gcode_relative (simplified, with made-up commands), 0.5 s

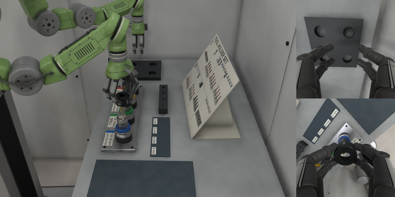R 437 -98 218, 0 -1 -100, -75 -66 0, 30, tips 19 -23 145, 18 23 145, -18 22 145, -18 -23 145. L 483 522 119, -1 0 -100, 6 100 0, 51, tips 18 34 147, 18 -34 147, -18 -34 147, -18 34 146. Base. Camera 532 -1003 812, 0 83 -55, 100 -1 -3

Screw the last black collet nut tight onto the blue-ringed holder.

T1 G91 G1 X-6.8 Y11.8 Z-1.8 A-0.1 B-0.1 C7.0 S15.4
T2 G91 G1 X0.0 Y0.0 Z0.0 A0.0 B0.0 C0.0 S51.5
